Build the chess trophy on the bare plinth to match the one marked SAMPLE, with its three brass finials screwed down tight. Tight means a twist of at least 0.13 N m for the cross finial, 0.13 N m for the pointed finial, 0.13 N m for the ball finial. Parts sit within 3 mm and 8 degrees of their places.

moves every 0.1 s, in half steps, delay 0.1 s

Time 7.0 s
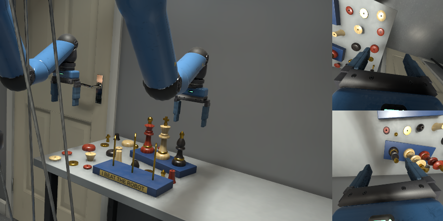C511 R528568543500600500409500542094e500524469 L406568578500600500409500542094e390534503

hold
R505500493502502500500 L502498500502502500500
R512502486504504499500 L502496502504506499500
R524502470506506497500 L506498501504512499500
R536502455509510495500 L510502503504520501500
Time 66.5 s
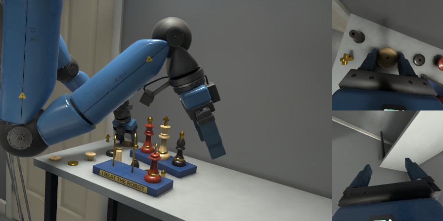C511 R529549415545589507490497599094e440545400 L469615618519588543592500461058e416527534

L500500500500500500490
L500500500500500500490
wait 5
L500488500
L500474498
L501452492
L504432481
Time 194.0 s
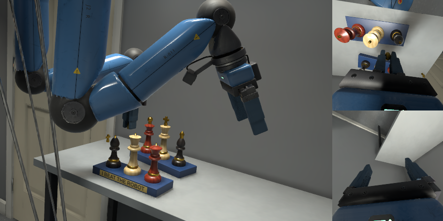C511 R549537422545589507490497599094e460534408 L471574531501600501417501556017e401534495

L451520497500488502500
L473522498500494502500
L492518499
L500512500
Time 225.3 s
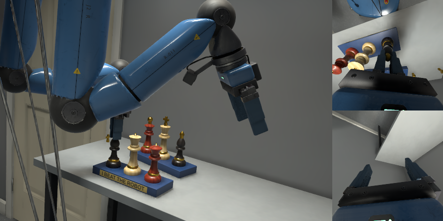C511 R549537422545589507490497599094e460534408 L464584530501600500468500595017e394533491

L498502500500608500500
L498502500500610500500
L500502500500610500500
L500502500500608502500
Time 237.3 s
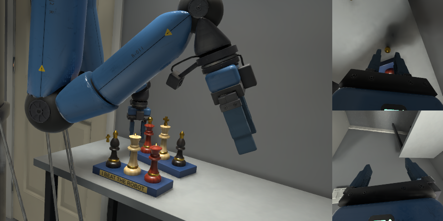C511 R539537387545589491524497597094e450534404 L478603600500600499597500526037e441530531

L501512496500470500500
L502510498500474500500
L500510498500480500500
L500508498502484500500
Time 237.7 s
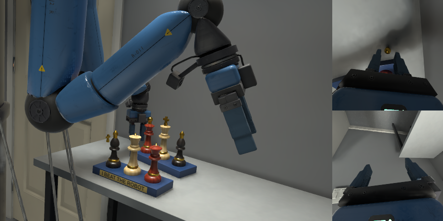C511 R539537387545589491524497597094e450534404 L478605599500600499589500545037e441530531

L500506498502488500500
L500504500500494500500
hold
hold
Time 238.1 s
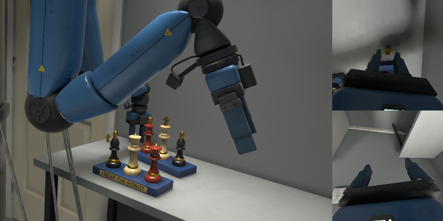C511 R539537387545589491524497597094e450534404 L478607599500600500585500553037e441530530

hold
L500508500
L500518500
L500528500
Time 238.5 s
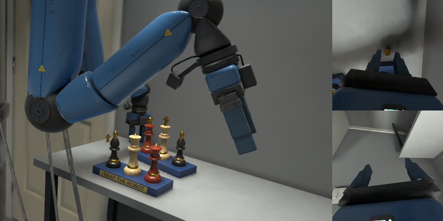C511 R539537387545589491524497597094e450534404 L478608599500600500585500553037e442530531

L500532500
L500526500
L500516500500498500463
L500508500
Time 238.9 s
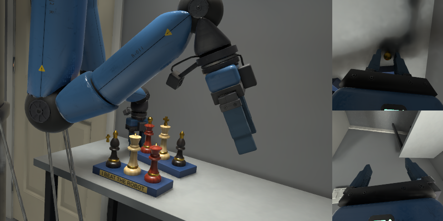C511 R539537387545589491524497597094e450534404 L478614599500600500585500553037e443529533

hold
L500500500
hold
hold
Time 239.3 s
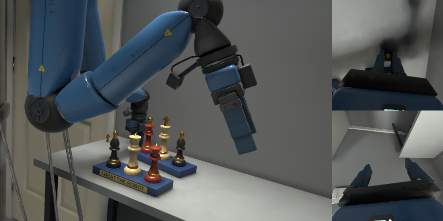C511 R539537387545589491524497597094e450534404 L478615599500600500585500553020e443529533

hold
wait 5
L502488500
L502472500
L500448500
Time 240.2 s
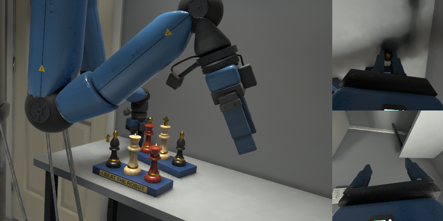C511 R539537387545589491524497597094e450534404 L479612599500600500585500553020e442529532

L498426498
L500406498
L501398494502498500500
L505398481506488497500
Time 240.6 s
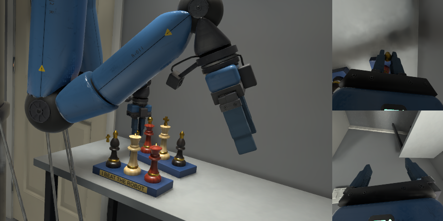C511 R539537387545589491524497597094e450534404 L478596599500600501585499553020e441530529

L510404466507478495500
L512420456509472493500
L515438447507466491500
L514456442505464489500
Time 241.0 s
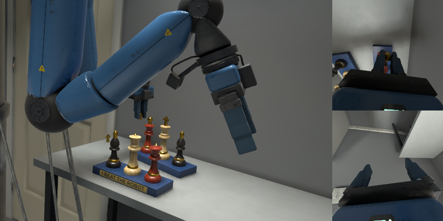C511 R539537387545589491524497597094e450534404 L481575589505600508571491570020e436533518

L514466442505464489500
L516474441503464490500
L516478441499464490500
L516484441497464490500
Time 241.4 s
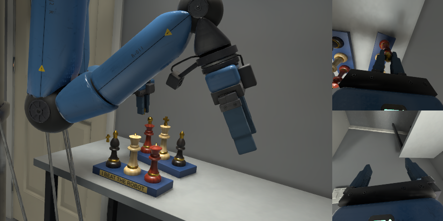C511 R539537387545589491524497597094e450534404 L484569577510599513548484586020e431534509

L516486439496464488500
L516490439496464488500
L514492440495464491500
L514494440493466491500
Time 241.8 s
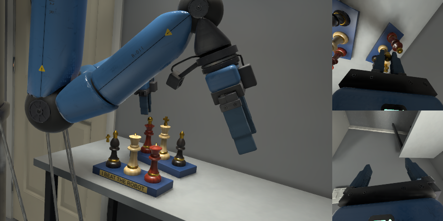C511 R539537387545589491524497597094e450534404 L488567565513598514525483595020e426534504

L514496440491466491500
L514498440491464493500
L514498440491464493500
L514500440489464493500
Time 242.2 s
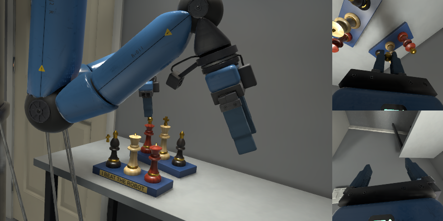C511 R539537387545589491524497597094e450534404 L491566551516598512497488599020e420533500

L514502440487464494500
L514504440487466496500
L514504438488466498500
L514506438488464500500
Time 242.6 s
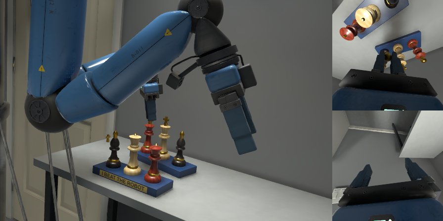C511 R539537387545589491524497597094e450534404 L494566538517598508471497596020e416533500

L512508440488464502500
L512508440488466504500
L512508440488464504500
L512510442489464506500
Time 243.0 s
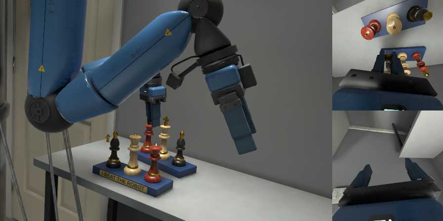C511 R539537387545589491524497597094e450534404 L497568522513599504443504582020e414533504

L512512442491466507500
L511512446493468509500
L507512451493470511500
L507512461495476511500
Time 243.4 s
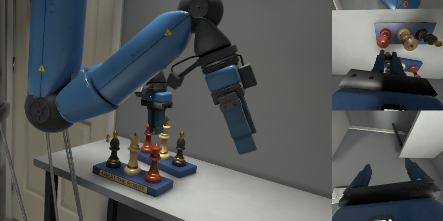C511 R539537387545589491524497597094e450534404 L499571512506600501426504567020e417533506

L504510471497482508500
L502508482499488506500
L501510492
L499508496
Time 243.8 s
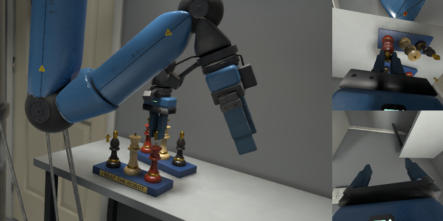C511 R539537387545589491524497597094e450534404 L500573506500600500418500557020e422534507

L500506498
L500504500
hold
hold
